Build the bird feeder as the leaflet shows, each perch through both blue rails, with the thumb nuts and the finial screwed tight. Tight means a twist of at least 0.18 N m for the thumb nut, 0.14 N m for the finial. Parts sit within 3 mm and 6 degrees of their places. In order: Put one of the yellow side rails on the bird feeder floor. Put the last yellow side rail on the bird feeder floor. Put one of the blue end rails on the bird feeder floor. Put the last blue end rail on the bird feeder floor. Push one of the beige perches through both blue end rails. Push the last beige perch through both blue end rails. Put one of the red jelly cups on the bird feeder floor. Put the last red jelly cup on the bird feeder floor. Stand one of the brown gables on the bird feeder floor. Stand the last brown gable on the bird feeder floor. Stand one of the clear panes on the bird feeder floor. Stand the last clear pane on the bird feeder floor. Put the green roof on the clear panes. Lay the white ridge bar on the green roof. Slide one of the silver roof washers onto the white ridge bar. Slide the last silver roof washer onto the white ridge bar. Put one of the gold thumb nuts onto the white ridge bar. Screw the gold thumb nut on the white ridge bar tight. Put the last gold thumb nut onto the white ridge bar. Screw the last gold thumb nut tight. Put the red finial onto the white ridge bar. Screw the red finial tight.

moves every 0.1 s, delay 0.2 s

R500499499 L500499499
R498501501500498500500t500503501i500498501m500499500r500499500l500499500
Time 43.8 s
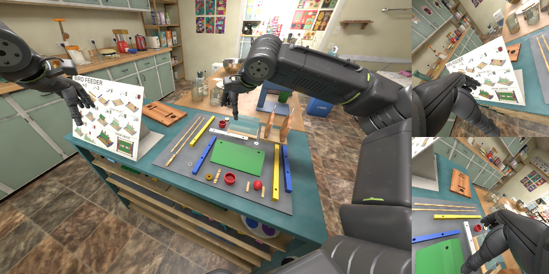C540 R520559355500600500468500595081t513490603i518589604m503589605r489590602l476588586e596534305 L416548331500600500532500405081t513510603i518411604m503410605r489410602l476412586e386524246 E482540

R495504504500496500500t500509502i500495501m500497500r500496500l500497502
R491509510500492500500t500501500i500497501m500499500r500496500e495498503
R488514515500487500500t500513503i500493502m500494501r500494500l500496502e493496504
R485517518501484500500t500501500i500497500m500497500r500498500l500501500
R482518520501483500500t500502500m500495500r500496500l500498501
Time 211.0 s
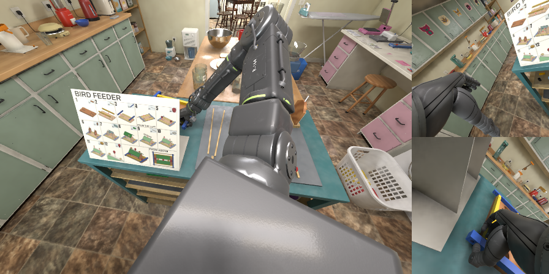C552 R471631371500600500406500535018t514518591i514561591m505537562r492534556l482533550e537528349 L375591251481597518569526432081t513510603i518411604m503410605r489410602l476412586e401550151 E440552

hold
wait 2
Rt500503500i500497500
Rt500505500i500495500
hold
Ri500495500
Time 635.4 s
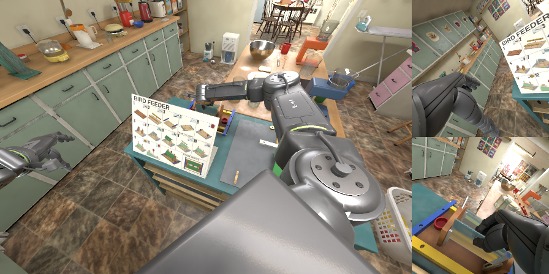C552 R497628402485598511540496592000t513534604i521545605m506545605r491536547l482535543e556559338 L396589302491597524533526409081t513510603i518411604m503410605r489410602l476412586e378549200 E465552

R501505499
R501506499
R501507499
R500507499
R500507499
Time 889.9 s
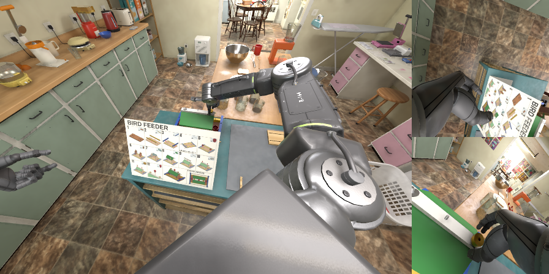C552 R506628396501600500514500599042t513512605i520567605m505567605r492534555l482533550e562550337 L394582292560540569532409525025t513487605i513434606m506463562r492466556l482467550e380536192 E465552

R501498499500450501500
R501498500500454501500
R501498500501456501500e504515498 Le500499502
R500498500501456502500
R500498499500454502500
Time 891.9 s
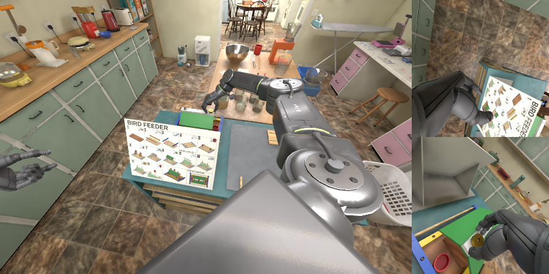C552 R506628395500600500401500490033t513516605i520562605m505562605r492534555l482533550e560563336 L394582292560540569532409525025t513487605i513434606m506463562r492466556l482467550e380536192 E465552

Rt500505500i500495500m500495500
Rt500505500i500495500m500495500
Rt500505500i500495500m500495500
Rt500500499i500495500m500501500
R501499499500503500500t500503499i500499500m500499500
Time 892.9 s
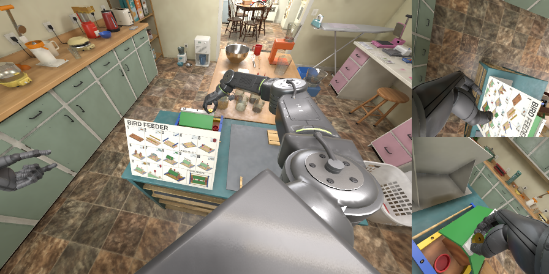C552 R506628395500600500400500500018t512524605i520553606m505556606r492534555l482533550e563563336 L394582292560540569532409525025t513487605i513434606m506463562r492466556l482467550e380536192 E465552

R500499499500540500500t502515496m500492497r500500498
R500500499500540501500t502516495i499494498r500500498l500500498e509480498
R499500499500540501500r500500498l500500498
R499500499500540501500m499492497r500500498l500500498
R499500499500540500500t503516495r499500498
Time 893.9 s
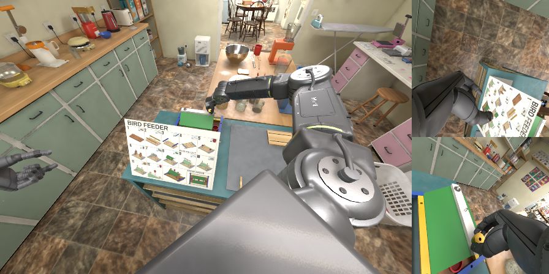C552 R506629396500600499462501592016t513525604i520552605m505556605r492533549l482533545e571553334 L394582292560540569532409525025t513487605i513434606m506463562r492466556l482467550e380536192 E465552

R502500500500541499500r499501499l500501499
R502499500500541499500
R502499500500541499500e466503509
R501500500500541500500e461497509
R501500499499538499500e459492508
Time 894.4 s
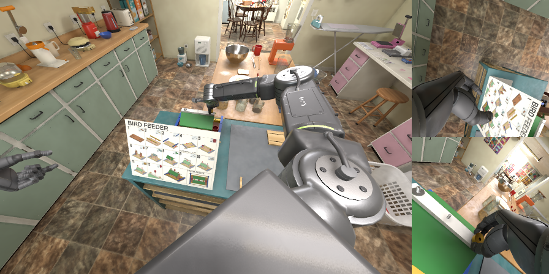C552 R506629396500600500522500597016t513525604i520552605m505555605r492535547l482535543e562555337 L394583292560540569532409525025t513487605i513434606m506463562r492466556l482467550e380536192 E465552

R501499499499531499500e463492506
R501499499499522499500
R501499499500512499500
hold
hold
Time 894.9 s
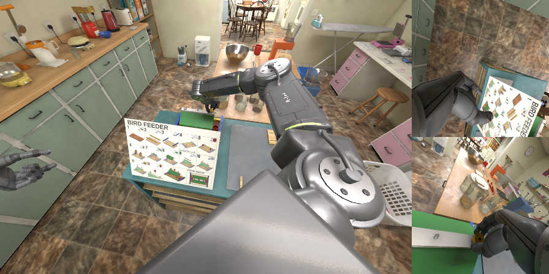C552 R506628397500600500568500574016t513525604i521552605m505555605r491535547l482535543e548552340 L394582292560540569532409525025t513487605i513434606m506463562r492466556l482467550e380536192 E465552

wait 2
Rt502512496m500493497r500501500
Rt501505499i499498499m500497499
Rt500499500i500501500m500501500r500499500
Rt500499500i500501500m500501500r500499500
Rt500498500i500502500m500502500
Rt500498500i500502500m500502500
Rt500495500i500506500m500505500r500500501l500500501
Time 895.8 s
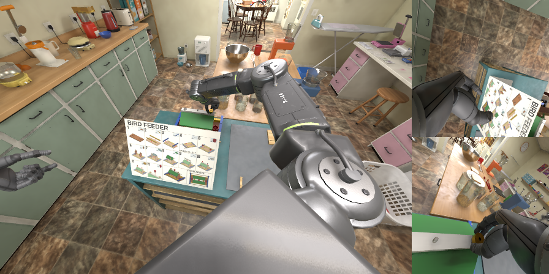C552 R506628397501600500571500571021t513522605i521554605m505558606r492534547l482535543e547552340 L394582292560540569532409525025t513487605i513434606m506463562r492466556l482467550e380536192 E465552

Rt500490500i500511500m500510500r500499502l500500502
Ri500511500m500508500r500499505l500499502
Rr500500503l501498504
Rr500501504l500499503
Ri499501500r500501503l500500503
R501499499500499501500r500500504l500500502
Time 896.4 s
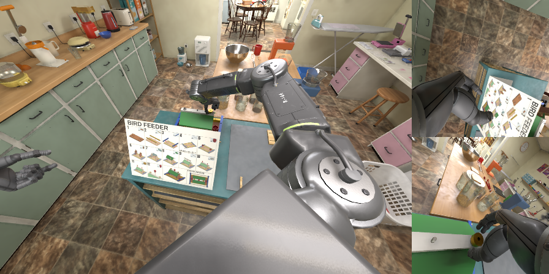C552 R506628397501600500571499571041t513513605i521566605m505567606r492534551l482533546e546552340 L394582292560540569532409525025t513487605i513434606m506463562r492466556l482467550e380536192 E465552

R501500499500492501500e504496500
R501500499500481500500l501499502
R500500498500466500500
R500499498500454500500l500500501
R500499497500446501500
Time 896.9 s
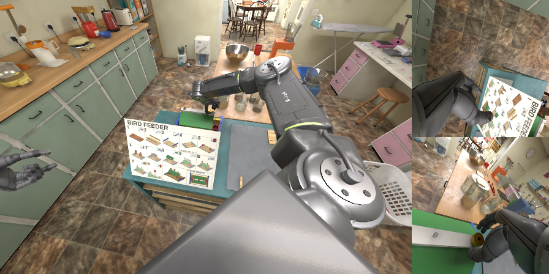C552 R506628397500600500560500580042t513512605i520567605m505567606r492534555l482533550e549551339 L394582292560540569532409525025t513487605i513434606m506463562r492466556l482467550e380536192 E465552

R501499497500443501500
R501499497500442501500
R501499498500443500500
R500499498500447501500e521504492
R500498498500451501500
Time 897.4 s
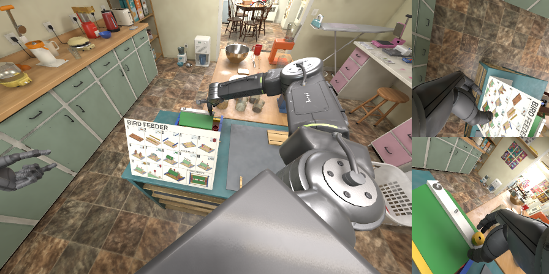C552 R506628396501600499482501598042t513512605i520567605m505567606r492534556l482533550e565550336 L394581292560540569532409525025t513487605i513434606m506463562r492466556l482467550e380536192 E465552

R500498499500455501500
R501497500501456501500
R501498501501456502500e498524500
R501498500500453502500
R501499498499448502500
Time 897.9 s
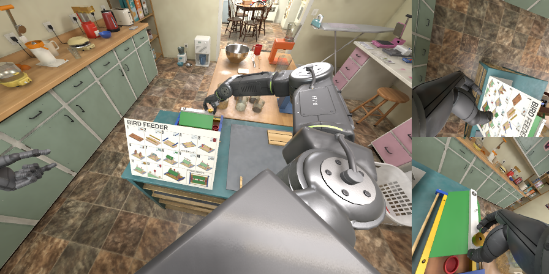C552 R506628395502600500421502561042t513512605i520567605m505567606r492534556l482533550e571552334 L394581292560540569532409525025t513487605i513434606m506463562r492466556l482467550e380536192 E465552

R500498497500451502500
R499498497500459502500
R499498497500474501500
R500499497500487500500
hold
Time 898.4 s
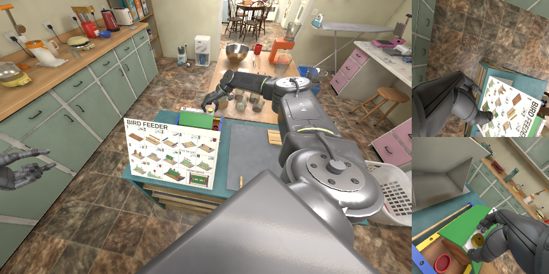C552 R506627395500600500400500497042t513512605i520567605m505567606r492534556l482533550e563562336 L394581292560540569532409525025t513487605i513434606m506463562r492466556l482467550e380535192 E465552

R501499499
hold
Rt500504500i500496500m500496500
Rt500505500i500495500m500494500
hold
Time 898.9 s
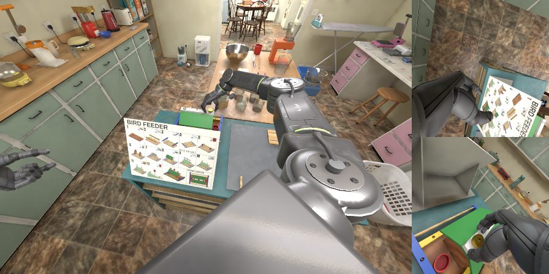C552 R506627395500600500401500490042t513512605i520567605m505567606r492534556l482533550e560563337 L394581292560540569532409525025t513487605i513434606m506463562r492466556l482467550e380535192 E465552

Rt500505500i500495500m500494500
Rt500504500i500495500m500494500
Rt500504500m500494500
Rt500504500i500495500m500494500
Rt500504500i500495500m500494500
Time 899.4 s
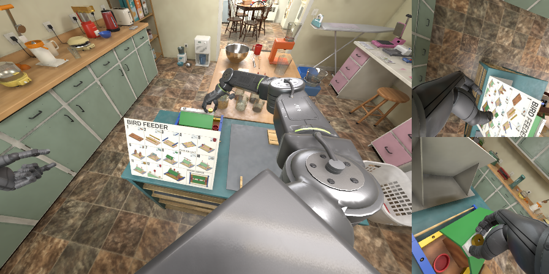C552 R506627395500600500401500490027t513519605i520559605m505558606r492534556l482533550e560563336 L394581292560540569532409525025t513487605i513434606m506463562r492466556l482467550e380535192 E465552

Rt499505500m500494500
Rt499500500i500495500m500499499
R501499498500502500500i500495500
R501500499500508500500i500495500
R501500500500516500500i500495500
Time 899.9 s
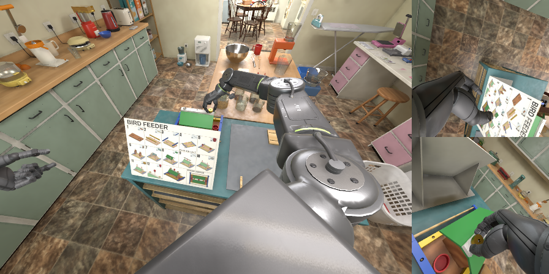C552 R506627395500600500401500490020t513520605i520552605m505554606r492534556l482533550e560563337 L394581292560540569532409525025t513487605i513434606m506463562r492466556l482467550e380535192 E465552

R501500500500526500500t500505499i500499499m500498499
R501499500501534500500t501511498i499497499m500496499r500500499l500500499e524487493
R500499500501539500500t502517496i499495498m500494498r500500497l500500498
R500499500501540500500t502517495i499493497m500492497l501500498
R500500499500540501500t502516495i499492497m499491496l501500498
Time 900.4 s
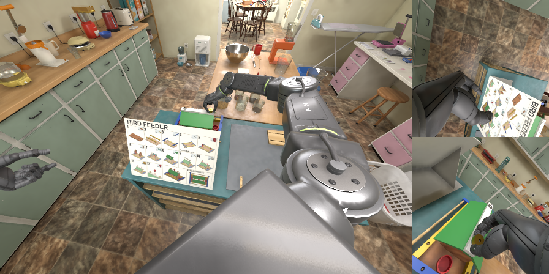C552 R506628396501600500403501524018t512522605i520550605m505554605r492534555l482533550e567561335 L394581292560540569532409525025t513487605i513434606m506463562r492466556l482467550e380536192 E465552

R500500499500540501500r500500498l501500498e504480500
R500500499500540501500r500500498
R500499499500540501500m500491497r500500498l500500498
R500499500501540501500
R500499500501540500500t503516496r500500498l500500498
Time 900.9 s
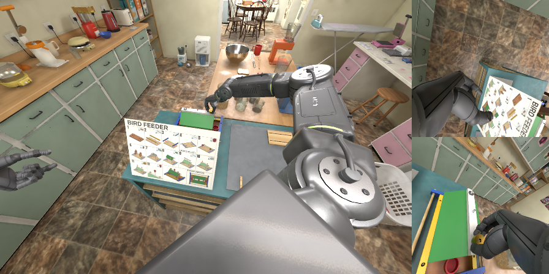C552 R506628396501600499434501575016t512523604i520549605m505554605r492534551l483533547e572553334 L394582292560540569532409525025t513487605i513434606m506463562r492466556l482467550e380536192 E465552

R501499500501541500500
R501500499501541500500e480502508
R501500500501541500500r500501498l500501499
R500500500500541499500
R501500499500541499500
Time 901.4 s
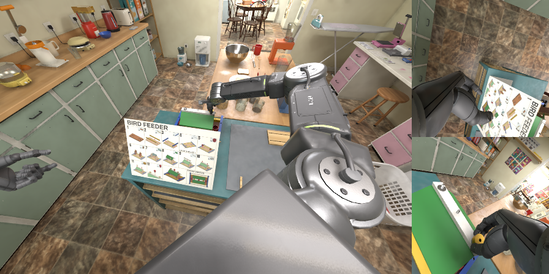C552 R506628396500600500490500599016t512523604i520549605m505554605r492534549l482533545e568552335 L394581292560540569532409525025t513487605i513434606m506463562r492466556l482467550e380535192 E465552

R501500499500541499500
R501501498500540500500e464502508
R501501498499538500500r500501499l500501499e462496507
R501500497499532499500e463493506
R501500498499525499500
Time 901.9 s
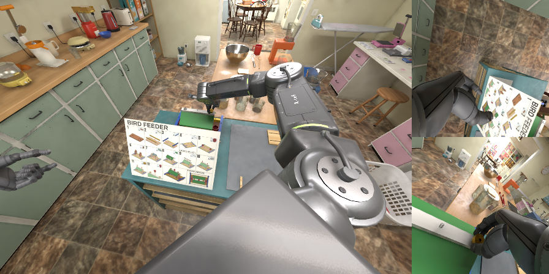C552 R506628397500600501549500587016t512523605i520549605m506554605r492535548l482534544e556554338 L394582292560540569532409525025t513487605i513434606m506463562r492466556l482467550e380536192 E465552

hold
hold
R501500498500502500500
hold
hold
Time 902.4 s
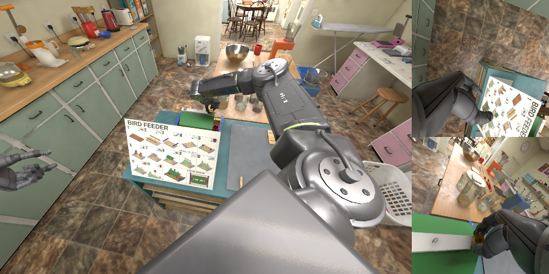C552 R506628397500600500570500571016t513523605i520549605m506554605r492535547l482535543e547552340 L394582292560540569532409525025t513487605i513434606m506463562r492466556l482467550e380536192 E465552

hold
Rt502510497i499495498m500493497
R501501498t501502500i500499500m500498500
Rt500499500i500501500m500501500
Rt500499500i500502500m500502500
Rt500498500i500502500m500502500
Rt500498500i500502500m500502500
Rt500494500i500509500m500506500r500500501l500500501
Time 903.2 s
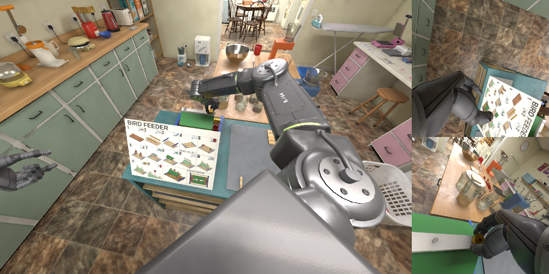C552 R506628396500600500571500571019t513521605i521551605m506556606r492535547l482535543e547552340 L394582292560540569532409525025t513487605i513434606m506463562r492466556l482467550e380536192 E465552

Rt500490500i501517500m500511500r500498503l501498502
Rt500492500i499515500m500509500r500499505l500498504
Rt500496500i499508500l500499503
Ri499501500r500500502l500500502
Ri499498500r500500502l500500501
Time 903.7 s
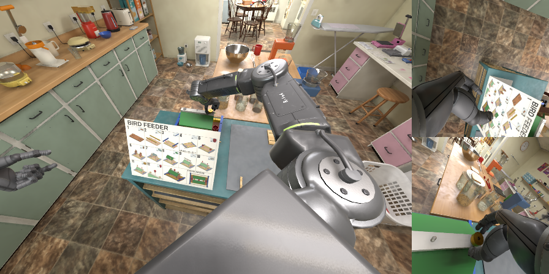C552 R506629396500600500571500571040t513513605i521566606m506566606r492534550l482533545e547552340 L394582292560540569532409525025t513487605i513434606m506463562r492466556l482467550e380536192 E465552

R501499499500497500500l500500501e497496501
R501499499500488500500l500500501
R501499499500476500500r500500503l500500503
R501499499500462500500
R501499499500452500500
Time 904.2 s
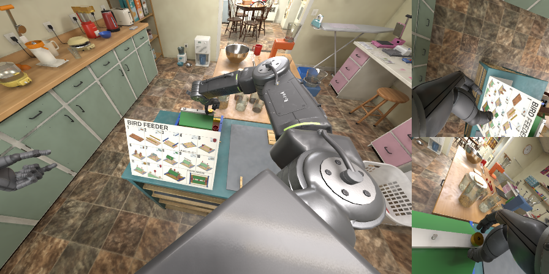C552 R506628396500600500565500576042t513512605i520566606m506567606r492534553l482533548e548551340 L394582292560540569532409525025t513487605i513434606m506463562r492466556l482467550e380536192 E465552

R501499499500445500500
R500499499500443501500
R500498498500442501500
R500498497500444501500
R501498497500448501500e520505492
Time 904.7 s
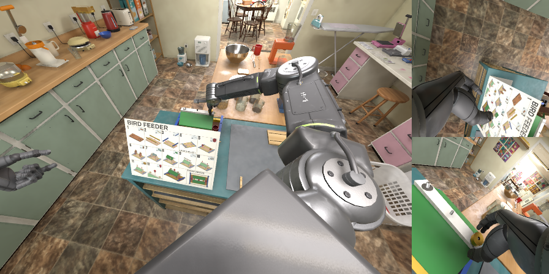C552 R506628396501600499494501600042t513512605i520566605m506567606r492534556l482533550e563550337 L394581292560540569532409525025t513487605i513434606m506463562r492466556l482467550e380536192 E465552

R501498498500453501500
R501498500500455501500
R500498501501456501500e502523498
R500498500501455502500
R501498498500451502500
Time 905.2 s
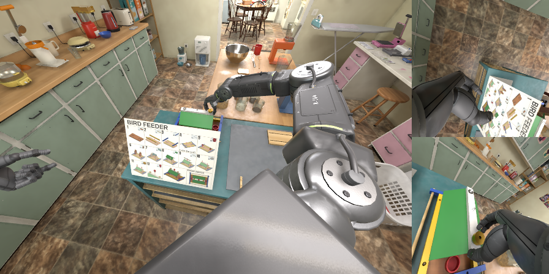C552 R506628396502600499427502568042t513512605i520566605m506567606r492534556l482533550e571551334 L394581292560540569532409525025t513487605i513434606m506463562r492466556l482467550e380536192 E465552

R502498498499449502500
R501498498499454502500
R500499498500463502500
R499499497500477501500
R500499497
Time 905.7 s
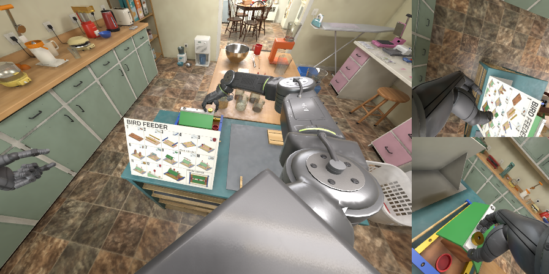C552 R506627396500600500400500504042t513512605i520566605m506567606r492534556l482533550e565561335 L394581292560540569532409525025t513487605i513434606m506463562r492466556l482467550e380535192 E465552

hold
hold
hold
Rt500505500i500495500m499494500
hold
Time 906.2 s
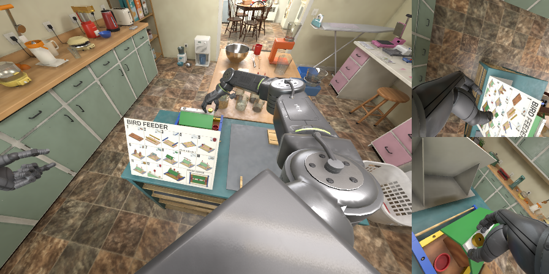C552 R506627395500600500401500489042t513512605i520566605m506567606r492534556l482533550e560563336 L394580292560540569532409525025t513487605i513434606m506463562r492466556l482467550e380535192 E465552

R500499499t500505500i500495500m500494500
Rt500505500i500494500m500494500
Rt500505500i500494500m500494500
Rt500505500i500494500m500494500
Rt500505500i500494500m500494500
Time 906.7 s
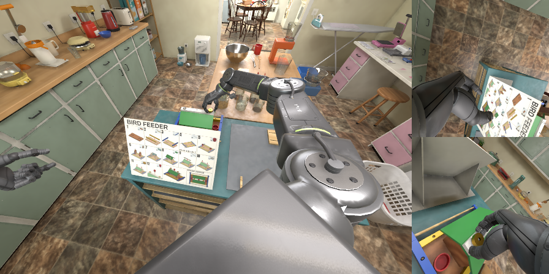C552 R506627395500600500401500490028t513518605i520559606m505559606r492534556l482533550e560563336 L394581292560540569532409525025t513487605i513434606m506463562r492466556l482467550e380535192 E465552

Rt500505500i500494500m500494500
Rt500500499i500494499m500499499
Ri500494500
R501500499500504500500t500508498i500497499m500495498r500500499
R500499499500510500500t501515497i499496499m500492498r500500497l500500498
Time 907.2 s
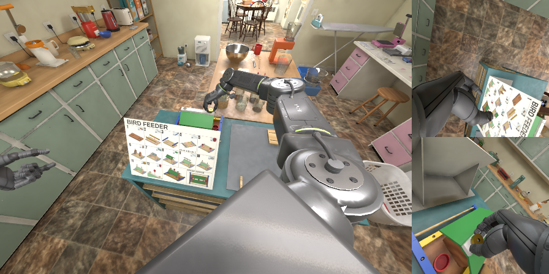C552 R506627395500600500401500490020t513521605i520551606m505554606r492534556l482533550e560563336 L394581292560540569532409525025t513487605i513434606m506463562r492466556l482467550e380535192 E465552

R501499499501520500500t500513497i499498498m500494498l501500498
R500499499501529500500t501513497i499496498m500493497
R500500500500536500500t501513497i499494498m499492497r500500498l501500498e523486493
R500500500500539500500t502515496m499491497r500500498
R500500500500540500500t502516496i499493498m499490497r500500498l500500498
